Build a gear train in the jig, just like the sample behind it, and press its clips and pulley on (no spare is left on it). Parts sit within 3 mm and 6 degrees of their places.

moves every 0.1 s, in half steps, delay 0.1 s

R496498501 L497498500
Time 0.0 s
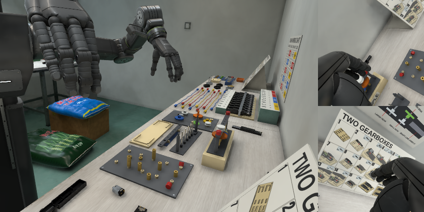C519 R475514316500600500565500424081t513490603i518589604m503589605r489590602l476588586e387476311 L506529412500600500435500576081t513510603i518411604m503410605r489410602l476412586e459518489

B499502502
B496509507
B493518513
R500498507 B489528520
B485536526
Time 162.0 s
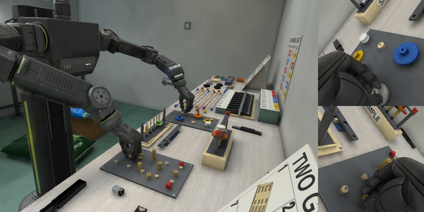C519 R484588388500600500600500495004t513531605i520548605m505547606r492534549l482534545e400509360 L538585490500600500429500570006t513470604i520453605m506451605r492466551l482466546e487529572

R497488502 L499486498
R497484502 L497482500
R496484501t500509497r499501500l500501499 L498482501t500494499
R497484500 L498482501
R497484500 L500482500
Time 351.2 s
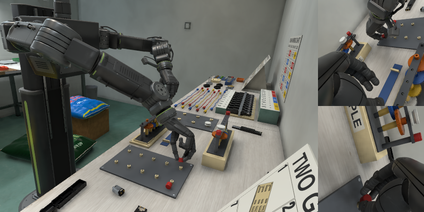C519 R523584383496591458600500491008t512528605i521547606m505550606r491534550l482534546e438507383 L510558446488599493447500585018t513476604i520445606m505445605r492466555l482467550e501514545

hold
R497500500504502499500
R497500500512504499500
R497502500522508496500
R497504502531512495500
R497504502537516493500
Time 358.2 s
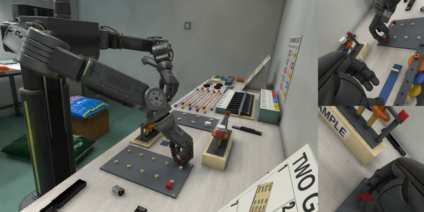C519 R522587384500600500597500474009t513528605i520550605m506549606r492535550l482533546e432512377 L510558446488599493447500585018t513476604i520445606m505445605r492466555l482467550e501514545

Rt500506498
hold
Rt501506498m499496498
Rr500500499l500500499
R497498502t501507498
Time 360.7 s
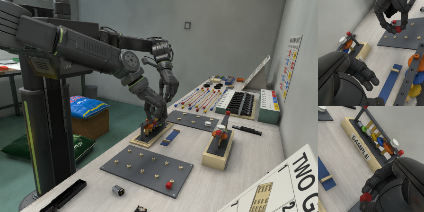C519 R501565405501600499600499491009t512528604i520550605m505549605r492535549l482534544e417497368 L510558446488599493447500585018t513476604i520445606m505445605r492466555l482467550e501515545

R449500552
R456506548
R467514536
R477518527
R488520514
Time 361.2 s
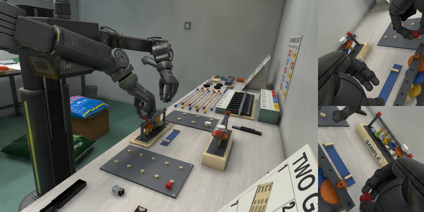C519 R492565414500600500600500495009t512528604i520550605m505549605r492535549l482534544e415498367 L510558446488599493447500585018t513476604i520445606m505445605r492466555l482467550e501515545

R494516505
R497510502t501506499i499496499
hold
hold
hold
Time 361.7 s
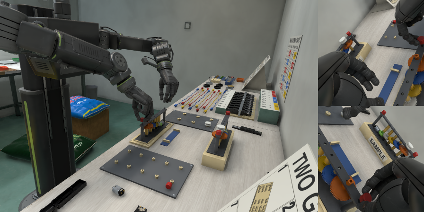C519 R491568416500600500600500495009t512528604i519550605m505549605r492535549l482534544e415500367 L510558446488599493447500585018t513476604i520445606m505445605r492466555l482467550e501515545

hold
hold
R499498498502500499500
R499500498
hold
R500502500502500499500
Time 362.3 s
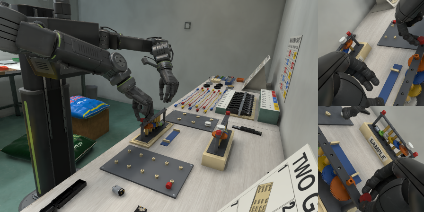C519 R491568415500600501600500495009t512528605i519550605m505549605r492535549l482534544e415500367 L510558446488599493447500585018t513476604i520445606m505445605r492466555l482467550e501515545

R498502501
R498504501
R498506501
R498508501
hold
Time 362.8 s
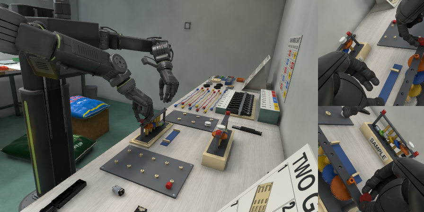C519 R491569415500600501600500495009t512528605i519550605m505549605r492535549l482534544e415500366 L510558446488599493447500585018t513476604i520445606m505445605r492466555l482467550e501515545

R498506501
R497506500t501506498m500498499
R497506500t501505499i500498499m500499500
R497506500r500500501l501500501
R498504501
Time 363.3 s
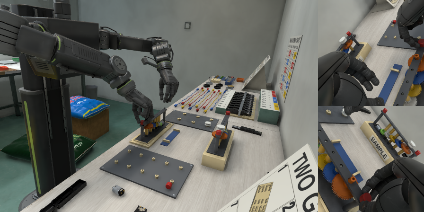C519 R491571415500600501600500495009t512528605i520550605m505549605r492535549l482534544e415501366 L510558446488599493447500585018t513476604i520445606m505445605r492466555l482467550e501515545

Rm500498499
hold
hold
R498504501t501510496i499495498m500496498
R498506501t502517494i499492497m500493497
R498510501t502520492i498490496m500491496r500500499l500500499
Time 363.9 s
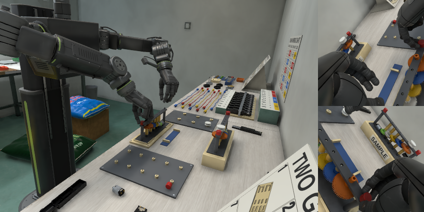C519 R491571415501600501600500495008t512529605i520550605m505549605r492535550l482534545e415502367 L510558446488599493447500585018t513476604i520445606m505445605r492466555l482467550e501515545

R498510501t503522491i498489496m499490496r500501498
R498510501t503524489i498487495m499489495l500500498
Rt504527487i498486494m499488494l500501499
R498510501m500490495r500500499l500501499
hold
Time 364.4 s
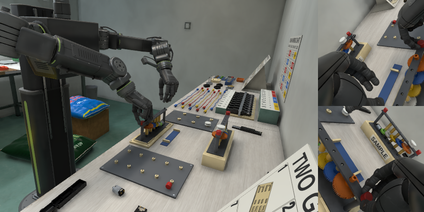C519 R491572415501600501600499495005t512530604i521548604m504547604r492536548l482535543e415502367 L509558446488599493447500585018t513476604i520445606m505445605r492466555l482467550e501515545

R498510501i496488495
R498512501
hold
hold
R497510500
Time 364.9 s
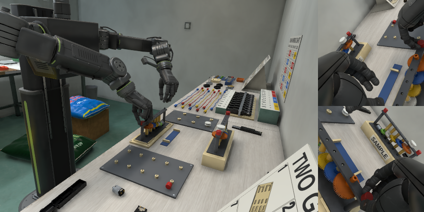C519 R491572415501600501600499495005t512530604i520548604m504546604r492536547l482535543e415502367 L509558446488599493447500585018t513476604i520445606m505445605r492466555l482467550e501515545

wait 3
R497512500
hold
hold
R500504500t504525488i498488495m501492496
R499508498t504522490i498490496m501493497
Rt503519492i498491497m501494498
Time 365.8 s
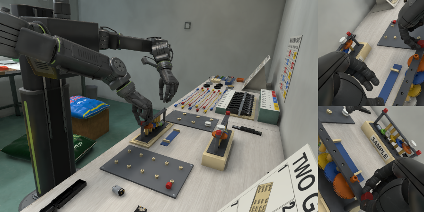C519 R491572415501600501600499495005t512530604i520549604m504546604r492536547l482535543e415502366 L510558446488599493447500585018t513476604i520445606m505445605r492466555l482467550e501515545

R498508501t503518493i498492497m500495498
Rt503517494m500496499
R498506501t503516494
Ri499493498m500497499
Rt502515494
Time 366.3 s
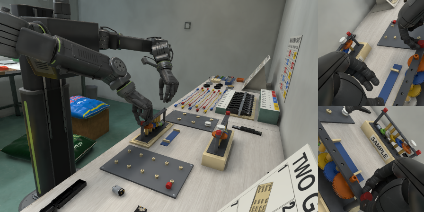C519 R491572415501600501600499495006t512529604i520549604m505547604r492536547l482535543e415502366 L510558446488599493447500585018t513476604i520445606m505445605r492466555l482467550e501515545

Rt502515495
Rt502514495
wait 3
R498504501
hold
R498502501
hold
R498500501
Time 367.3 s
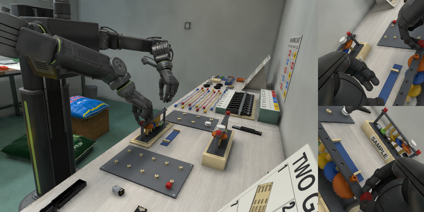C519 R491571415501600501600499495006t512530604i520549605m505547605r492536547l482535543e415502366 L510558446488599493447500585018t513476604i520445606m505445605r492466555l482467550e501515545

R498498501
R498496501
Ri498491497
R498496501
hold
hold
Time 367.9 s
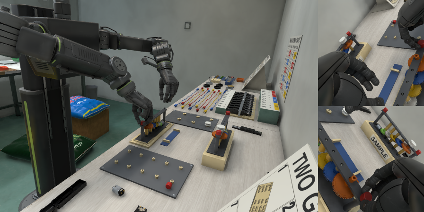C519 R491571415500600501600500495007t512530604i520550605m505548605r492536547l482535543e415502366 L510558446488599493447500585018t513476604i520445606m505445605r492466555l482467550e501515545

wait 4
R498498501
R498496501
hold
R498494501
Rt503513495
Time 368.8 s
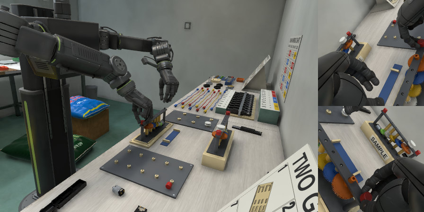C519 R491571415501600501600500495007t512530604i520550605m505548605r492536547l482535543e415502366 L510558446488599493447500585018t513476604i520445606m505445605r492466555l482467550e501515545

hold
hold
hold
hold
Rt502508498i498493497m501498499
hold
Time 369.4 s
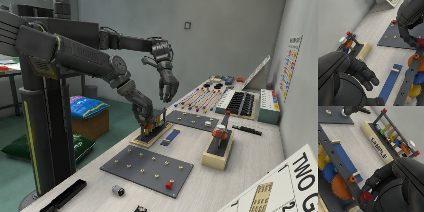C519 R491570415501600501600500495006t512530604i520550605m505548605r492536547l482535543e415501366 L510558446488599493447500585018t513476604i520445606m505445605r492466555l482467550e501515545

hold
R498496501t502508497i499495498m500498499
R498494501t502507498i499496499
R497492502496500495500
R495490504494500492500t501506499i499496499m500499500r500500501l500499501
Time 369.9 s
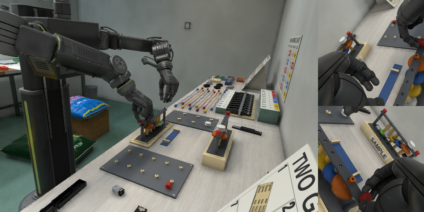C519 R491570415500600501600500495008t513529604i520550605m505548605r492536547l482535543e415501366 L510558446488599493447500585018t513476604i520445606m505445605r492466555l482467550e501515545

R495492504494500492500t500505499
R497494502
R498496501498500497500m500498499r500500501
Ri499496499l501500501
Rr500499501
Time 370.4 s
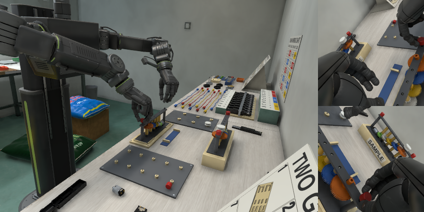C519 R491569415504600498600496495009t513529604i520550605m505549606r492536548l482534544e414501366 L510558446488599493447500585018t513476604i520445606m505445605r492466555l482467550e501515545

Rt500505499
hold
R498500501
Rm500499499
R500502500
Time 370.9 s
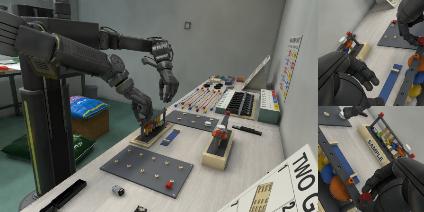C519 R491569415505600498600495495009t513528605i520550605m505549605r492535549l482534545e414501366 L510558446488599493447500585018t513476604i520445606m505445605r492466555l482467550e501515545

R499502498
R497504500
hold
R498506501
R498506501
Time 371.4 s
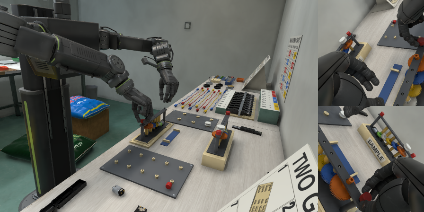C519 R491569415505600498600495495009t513528605i520550605m505549605r492535549l482534545e414502366 L510558446488599493447500585018t513476604i520445606m505445605r492466555l482467550e501515545

R498506501
R498506501
hold
R498504501
hold
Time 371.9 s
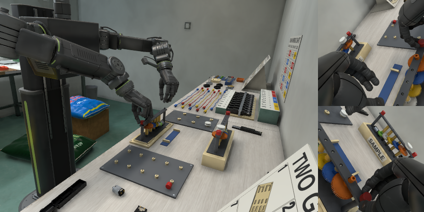C519 R491571415505600498600495495009t513528605i520550605m505549605r492535549l482534545e415503366 L510558446488599493447500585018t513476604i520445606m505445605r492466555l482467550e501515545

hold
hold
Rt500503499i499497499m500499500
Rt500501500i500499500
Rt500499500i500501500m500501500
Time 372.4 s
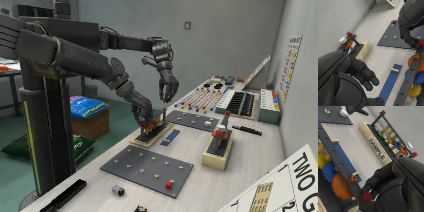C519 R491571415505600498600495495009t512528605i520550605m505549605r492535549l482534545e415503366 L510558446488599493447500585018t513476604i520445606m505445605r492466555l482467550e501515545

Rt500499500
Rt500498500i500502500m500502500
Rt500497500i500503500m500503500
Rt500495500i500505500m500506500r500500501l500500501
Ri500503500r500499503l500500502
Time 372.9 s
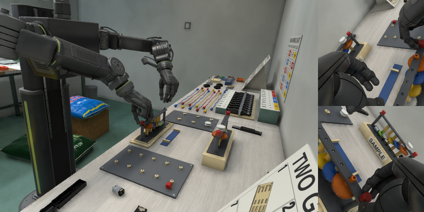C519 R491571415505600498600495495014t512526605i520553605m505551605r492535549l482534545e415503366 L510558446488599493447500585018t513476604i520445606m505445605r492466555l482467550e501515545

Rt500498500i500502500r500499504l500500502
Rr500499504l500500502
Rr500500502
Rr500500502l500499503
hold
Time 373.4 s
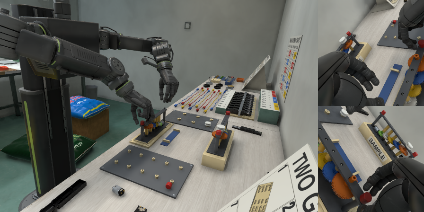C519 R491571415505600498600495495021t512522605i520556605m505556605r492534555l482534549e415503366 L510558446488599493447500585018t513476604i520445606m505445605r492466555l482467550e501515545

Rl500499502
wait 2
R498492501
R498484501
R500476503501500504500
R500472503503500510500
R498478504
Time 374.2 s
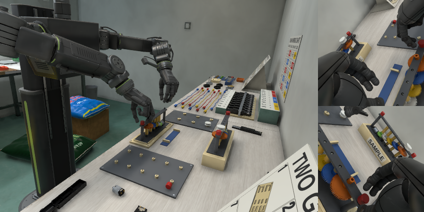C519 R491569415504600498600496495021t512522605i520556605m505556605r492534555l482533550e415502366 L510558446488599493447500585018t513476604i520445606m505445605r492466555l482467550e501515545

hold
hold
R498498501
hold
Rt500504500i500497500m500497500
Rt500506500i500495500m500495500
